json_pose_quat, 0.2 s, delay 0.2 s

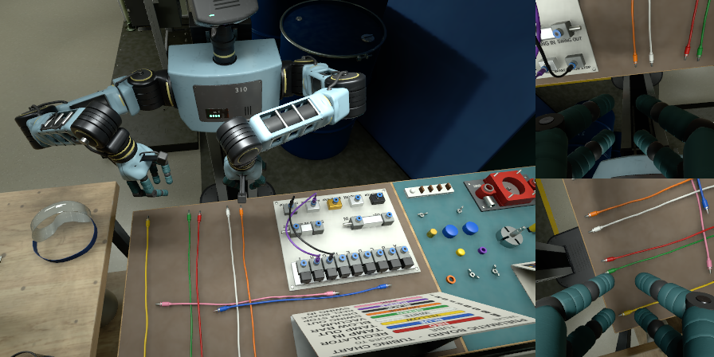R 392 -198 1136, 3 29 -96, 95 -32 -7, 17, tips 18 -16 131, 19 17 131, -19 17 131, -19 -17 131. L 403 13 1139, -28 6 -96, -15 -99 -1, 18, tips 19 17 131, 19 -17 131, -19 -17 131, -19 17 131. Base. Camera 855 -20 1786, -56 11 -82, 16 99 3
{"right": {"position": [0.392, -0.198, 1.136], "rotation": [0.110, -0.806, -0.574, -0.096], "gripper": 0.017, "thumb": [0.018, -0.016, 0.131], "index": [0.019, 0.017, 0.131], "middle": [-0.019, 0.017, 0.131], "ring": [-0.019, -0.017, 0.131]}, "left": {"position": [0.403, 0.013, 1.139], "rotation": [0.018, -0.987, 0.076, 0.144], "gripper": 0.018, "thumb": [0.019, 0.017, 0.131], "index": [0.019, -0.017, 0.131], "middle": [-0.019, -0.017, 0.131], "ring": [-0.019, 0.017, 0.131]}, "base": [0.000, 0.000, 0.000]}

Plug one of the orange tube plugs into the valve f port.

{"right": {"position": [0.409, -0.244, 1.114], "rotation": [0.145, -0.685, -0.706, -0.105], "ring": [-0.019, -0.016, 0.131]}, "left": {"position": [0.397, -0.016, 1.027], "rotation": [0.022, -0.971, 0.080, 0.225], "thumb": [0.018, 0.017, 0.131], "ring": [-0.019, 0.016, 0.131]}}
